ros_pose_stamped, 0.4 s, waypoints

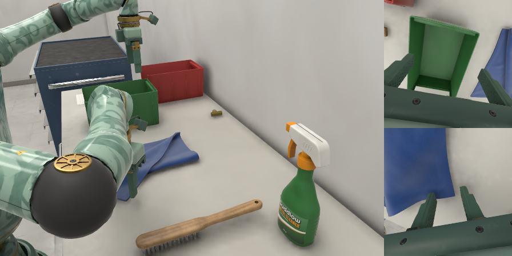R 390 -169 906, -1 0 -100, 78 -62 0, 41. L 520 234 1087, 0 0 -100, 0 -100 0, 110. Camera 349 -751 1351, 31 83 -46, 93 -36 -3
right_pose: {position: {x: 0.3900, y: -0.1688, z: 0.9064}, orientation: {x: -0.901, y: -0.433, z: 0.004, w: 0.000}}
right_gripper: {position: 0.0412}
left_pose: {position: {x: 0.5198, y: 0.2336, z: 1.0875}, orientation: {x: -1.000, y: -0.001, z: 0.001, w: 0.000}}
left_gripper: {position: 0.1100}

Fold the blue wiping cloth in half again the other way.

right_pose: {position: {x: 0.3884, y: -0.1668, z: 0.8913}, orientation: {x: -0.901, y: -0.434, z: 0.001, w: 0.001}}
right_gripper: {position: 0.0329}
left_pose: {position: {x: 0.5197, y: 0.2338, z: 1.0875}, orientation: {x: -1.000, y: -0.001, z: 0.000, w: 0.000}}
